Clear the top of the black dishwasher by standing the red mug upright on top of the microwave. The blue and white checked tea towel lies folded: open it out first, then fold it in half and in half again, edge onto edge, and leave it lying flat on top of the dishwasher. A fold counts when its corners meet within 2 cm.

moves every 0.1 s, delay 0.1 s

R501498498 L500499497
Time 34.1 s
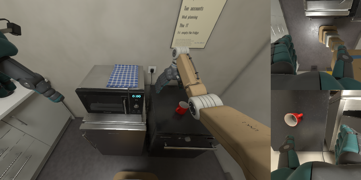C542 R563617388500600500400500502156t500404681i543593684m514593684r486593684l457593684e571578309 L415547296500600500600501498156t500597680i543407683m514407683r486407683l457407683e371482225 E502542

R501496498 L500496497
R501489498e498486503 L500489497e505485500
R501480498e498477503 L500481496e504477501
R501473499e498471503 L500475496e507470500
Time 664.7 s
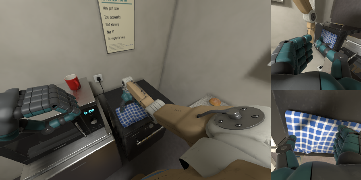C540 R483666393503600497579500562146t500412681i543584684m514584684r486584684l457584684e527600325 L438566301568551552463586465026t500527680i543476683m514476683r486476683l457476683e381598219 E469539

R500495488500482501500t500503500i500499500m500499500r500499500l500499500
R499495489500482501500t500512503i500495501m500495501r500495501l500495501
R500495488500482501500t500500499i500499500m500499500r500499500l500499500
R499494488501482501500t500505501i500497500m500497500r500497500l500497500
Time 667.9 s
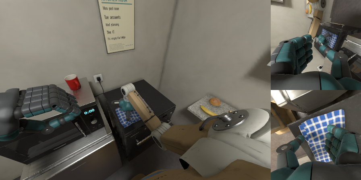C539 R480660368491599506484493598073t500447680i543546684m514546684r486546684l457546684e535619302 L438566301568551552463586465026t500527680i543476683m514476683r486476683l457476683e381598219 E469539

R499504492502505501500t500512500i500488500m500488500r500488500l500488500
R499505491501504501500t500512500i500487500m500487500r500487500l500487500
R499505492502504502500t500512500i500494500m500494500r500494500l500494500
R499505492502504502500t500511500i500495500m500495500r500495500l500495500
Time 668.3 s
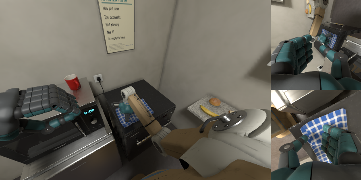C539 R479662365490599509491490599046t500459681i543532684m514532684r486532684l457532684e535621297 L438566301568551552463586465026t500527680i543476683m514476683r486476683l457476683e381598219 E469539

R499505492502504502500t500506498i500497499m500497499r500497499l500497499
R499505492501504501500t500502500i500498500m500498500r500498500l500498500
R499506493501504501500t500503500
R498505493502503501500t500508498i500497499m500497499r500497499l500497499
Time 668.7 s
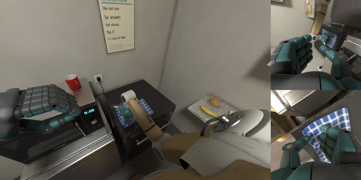C539 R478665362488599512498488599033t500468680i543527683m514527683r486527683l457527683e535623291 L438566301568551552463586465026t500527680i543476683m514476683r486476683l457476683e381598219 E469539

R500505493502503501500t500501500i500499500m500499500r500499500l500499500
R500504494501503502500t500501500
R500504495501503502500t500499501i500501500m500501500r500501500l500501500
R500504496
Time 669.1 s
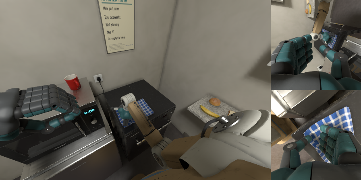C539 R477668360486598515503486599028t500471680i543526683m514526683r486526683l457526683e534625286 L438566301568551552463586465026t500527680i543476683m514476683r486476683l457476683e381598219 E469539

R500502497501502500500
R500501497
hold
R501500498
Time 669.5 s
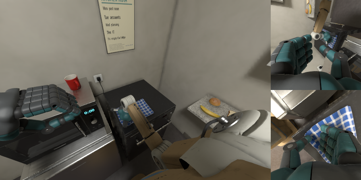C539 R477669359486598516506484599030t500470680i543526683m514526683r486526683l457526683e533626283 L438566301568551552463586465026t500527680i543476683m514476683r486476683l457476683e381598219 E469539

hold
hold
hold
R502503500
R504507501
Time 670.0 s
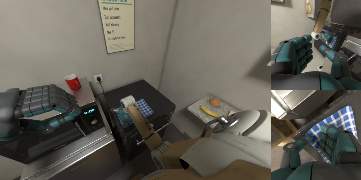C539 R477670358486598516506484599030t500470680i543526683m514526683r486526683l457526683e533626282 L438566301568551553463586465026t500527680i543476683m514476683r486476683l457476683e381598219 E469539

R504509501500501501500
R502508500
R501507499500502500500
R501504499500502500500
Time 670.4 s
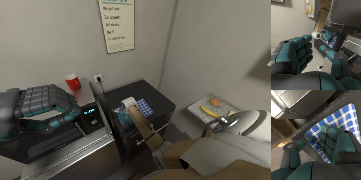C539 R478674359486598516507485599030t500470680i543526683m514526683r486526683l457526683e535626282 L438566301568551553463586465026t500527680i543476683m514476683r486476683l457476683e381598219 E469539

R501504499500502500500
R501505500500502500500t500497500i500502500m500502500r500502500l500502500
R502504501500504500500t500496500
R503504502500505500500t500494501i500503500m500503500r500503500l500503500
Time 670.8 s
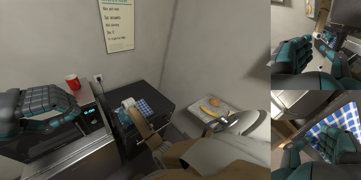C539 R477675359487598516509485598029t500472680i543527683m514527683r486527683l457527683e534626283 L438566301568551553463586465026t500527680i543476683m514476683r486476683l457476683e381598220 E469539

R503504502499506500500t500492501i500503500m500503500r500503500l500504500
R504504501499506500500t500491501i500503500m500503500r500503500l500505500
R504504501500506500500t500490501i500503500m500503500r500503500l500506500
R504503501500506500500t500490502
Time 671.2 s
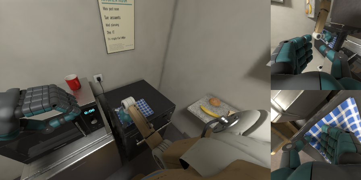C539 R478675360488598515517487598036t500469679i543530683m514530683r486530683l457530683e534626284 L438566301568551553463586465026t500527680i543476683m514476683r486476683l457476683e381598220 E469539

R504503500500505500500t500490502l500505500
Rt500489502i500503500m500503500r500503500l500506500
R502502498505501499500t500489502
R502500498508501498500l500506500
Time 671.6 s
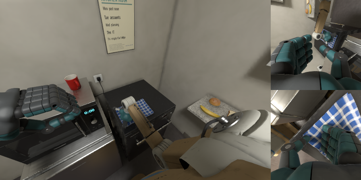C539 R479675361488598515523488596043t500464679i543533683m514533683r486533683l457533683e535625285 L438566301568551553463586465026t500527680i543476683m514476683r486476683l457476683e381598220 E469539

R502501497506501498500t500491502l500504500
R502502498503501499500t500495501l500501500
Rt500502500i500499500m500499500r500499500l500499500
Rt500506499i500497500m500497500r500497500l500497500
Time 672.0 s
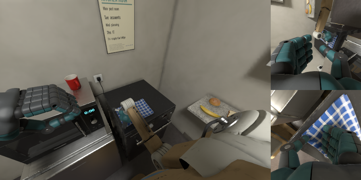C539 R479674361490597522524481595049t500461680i543535683m514535683r486535683l457535683e533626280 L438566301568551553463586465026t500527680i543476683m514476683r486476683l457476683e381598220 E469539

Rt500507499
R502496499t500504500i500499500m500499500r500499500l500499500
R502489499t500498501i500502500m500502500r500502500l500502500
R501482500t500493501i500505500m500505500r500505500l500505500
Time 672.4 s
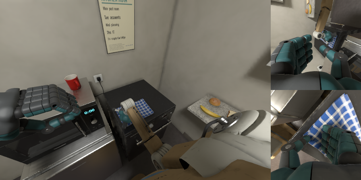C539 R479673361490597522524481595041t500466679i543533683m514533683r486533683l457533683e533626280 L438566301568551553463586465026t500527680i543476683m514476683r486476683l457476683e381598220 E469539

R501479500500499500500t500495501i500503500m500503500r500503500l500503500
R503481505499497499500t500491500i500507500m500507500r500507500l500507500
R504485511497495499500t500487500i500511500m500511500r500511500l500511500
R505488514496493499500t500483500i500515500m500515500r500515500l500515500
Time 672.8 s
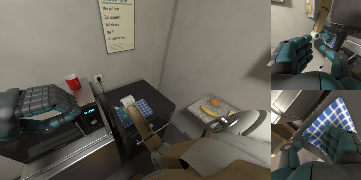C539 R479666361490597522523480595051t500461680i543538683m514538683r486538683l457538683e533626282 L438566301568551553463586465026t500527680i543476683m514476683r486476683l457476683e381598220 E469539

R505488514496493499500t500481500i500517500m500517500r500517500l500517500
R505488513496493499500t500479500i500518500m500518500r500518500l500518500
R505487512496493498500t500479500i500519500m500519500r500519500l500519500
R505487512497494498500t500479500i500518500m500518500r500518500l500518500
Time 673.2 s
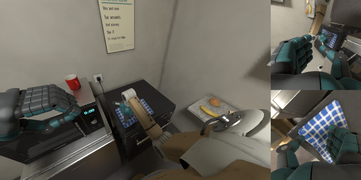C539 R481662367490598516512486598088t500443680i543556684m514556684r486556684l457556684e536622294 L438566301568551553463586465026t500527680i543476683m514476683r486476683l457476683e381598219 E469539

R504487513497494499500t500481500i500515500m500515500r500515500l500515500
R505489512497494499500t500483500i500517500m500517500r500517500l500517500
R504490511497494499500t500480500i500519500m500519500r500519500l500519500
R503493506t500485501i500512501m500512501r500512501l500512501
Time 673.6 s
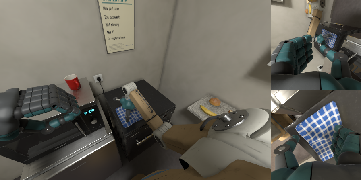C539 R483657373492599510503490599130t500422681i543577684m514577684r486577684l457577684e537618304 L438566301568551553463586465026t500527680i543476683m514476683r486476683l457476683e381598219 E469539

hold
R501498499t500494499i500504499m500504499r500504499l500504499
Rt500496499i500504499m500504499r500504499l500504499
R500499499500499500500t500501499i500499499m500499499r500499499l500499499
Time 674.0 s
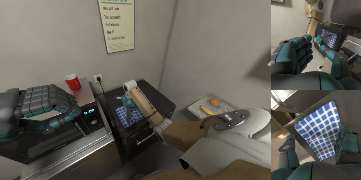C539 R483656374492599508500492600156t500406681i543590684m514590684r486590684l457590684e538616307 L438566301568551553463586465026t500527680i543476683m514476683r486476683l457476683e381598219 E469539

R495500499499498500500t500507500i500492500m500492500r500492500l500492500
R489502499499496499500t500511500i500488500m500488500r500488500l500488500
R487503500499495498500t500510499i500489500m500489500r500489500l500489500
R488504500499495498500t500509499i500489500m500489500r500489500l500489500
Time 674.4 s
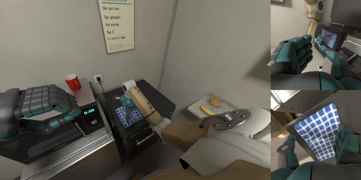C539 R481656374492599507496493600148t500411682i543584684m514584684r486584684l457584684e535615308 L438566301568551552463586465026t500527680i543476683m514476683r486476683l457476683e381598219 E469539

R488504499499495498500t500509499i500491500m500491500r500491500l500491500
R489506499499495498500t500509500i500496500m500496500r500496500l500496500
R490506500499495499500t500503500i500497500m500497500r500497500l500497500
R491507500499495499500t500503500
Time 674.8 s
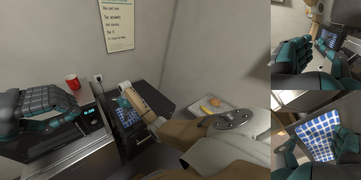C539 R475659375496600504488495599126t500421681i543573684m514573684r486573684l457573684e529613309 L438566301568551553463586465026t500527680i543476683m514476683r486476683l457476683e381598219 E469539

R491508500499494498500t500500499i500500499m500500499r500500499l500500499
R493510499499493498500t500507501i500498500m500498500r500498500l500498500
R495510498499494498500t500502500i500499500m500499500r500499500l500499500
R497510498499495498500t500505500i500497500m500497500r500497500l500497500
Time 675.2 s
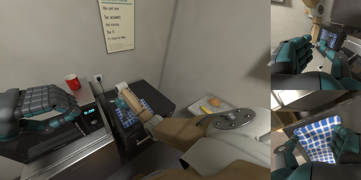C539 R472664375498600501479498598122t500424681i543572683m514572683r486572683l457572683e525611310 L438566301568551553463586465026t500527680i543476683m514476683r486476683l457476683e381598219 E469539

R499510499499497499500t500500499i500499500m500499500r500499500l500499500
R501510499t500502500i500498500m500498500r500498500l500498500
R501508499t500498499i500501500m500501500r500501500l500501500
R501508499
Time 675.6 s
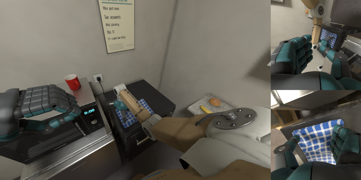C539 R470669375500600500475501597118t500427681i543571684m514571684r486571684l457571684e523611310 L438566301568551553463586465026t500527680i543476683m514476683r486476683l457476683e381598219 E469539

R501508499
R501507498t500499500
R501506498
R501506497
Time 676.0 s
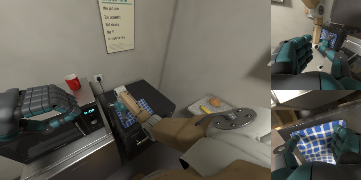C539 R470673374500600500475500597119t500426680i543571684m514571684r486571684l457571684e523611309 L438566301568551553463586465026t500527680i543476683m514476683r486476683l457476683e381598219 E469539

R501505497
R501504498
R501502499
R501501499
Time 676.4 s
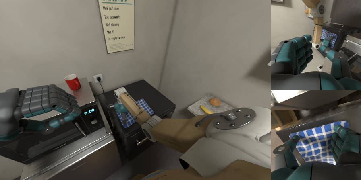C539 R470675374500600500475500597120t500425680i543571684m514571684r486571684l457571684e523612309 L438566301568551553463586465026t500527680i543476683m514476683r486476683l457476683e381598219 E469539

hold
hold
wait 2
R501498499
R501496499t500501500
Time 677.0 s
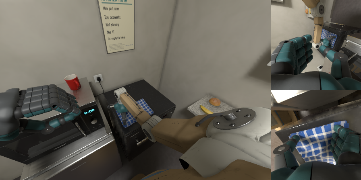C539 R470676374500600500475500597120t500425680i543571684m514571684r486571684l457571684e522612309 L438566301568551552463586465026t500527680i543476683m514476683r486476683l457476683e381598219 E469539

R501493499
R501490499
R501487499
R502485498t500497500i500503500m500503500r500503500l500503500
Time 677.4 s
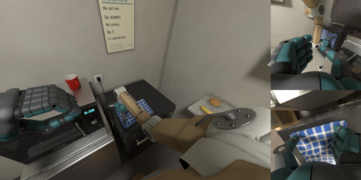C540 R470673374500600500475500597120t500426680i543571684m514571684r486571684l457571684e523611309 L438566301568551552463586465026t500527680i543476683m514476683r486476683l457476683e381598219 E469539

R502482497t500495500i500505500m500505500r500505500l500505500
R504480495t500497500i500502500m500502500r500502500l500502500
R505479492t500493500i500506500m500506500r500506500l500506500
R506482491t500497500i500503500m500503500r500503500l500503500
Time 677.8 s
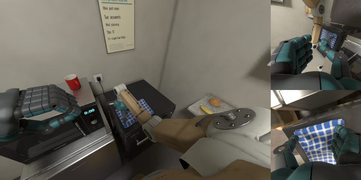C539 R471665373500600500475500597126t500423680i543574684m514574684r486574684l457574684e523612308 L438566301568551552463586465026t500527680i543476683m514476683r486476683l457476683e381598219 E469539

R506488491t500492500i500508500m500508500r500508500l500508500
R505493493t500493500i500507500m500507500r500507500l500507500
R503496496i500505500m500505500r500505500l500505500
hold
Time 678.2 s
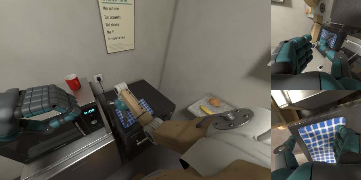C539 R473661370500600500475500597142t500415680i543583684m514583684r486583684l457583684e525614307 L438566301568551552463586465026t500527680i543476683m514476683r486476683l457476683e381598219 E469539

hold
hold
R508500491499498502500
R516501482499497504500
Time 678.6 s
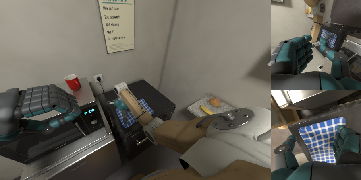C539 R473661369500600500474500597145t500413680i543584684m514584684r486584684l457584684e525613307 L438566301568551552463586465026t500527680i543476683m514476683r486476683l457476683e381598219 E469539

R524503475498496506500
R525504473498496507500
R524504474498496506500
R521504476497497505500
